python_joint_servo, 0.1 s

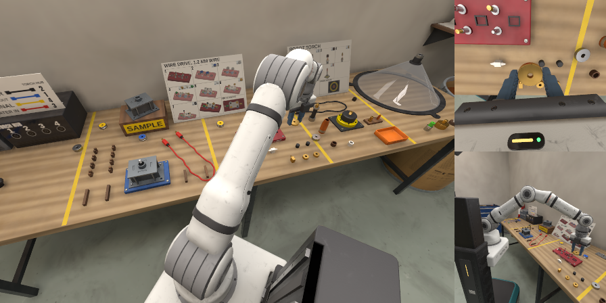R joints 95 48 67 0 63 -52, 0 -674 147, -1 -1 -100, -68 -74 1, 41. Torso joints 490. Base. Head -64 48. Camera -42 79 720, 30 -60 -75, -90 -44 0
arm.servo_j([1.658, 0.845, 1.178, -0.005, 1.106, -0.911])
arm.gripper.move(0.041)
torso.move(0.490)
base.move(0.000, 0.000, 0.000)
head.move(-1.112, 0.841)

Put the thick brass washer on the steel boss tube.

arm.servo_j([1.601, 0.730, 1.360, -0.005, 1.043, -0.855])
arm.gripper.move(0.031)
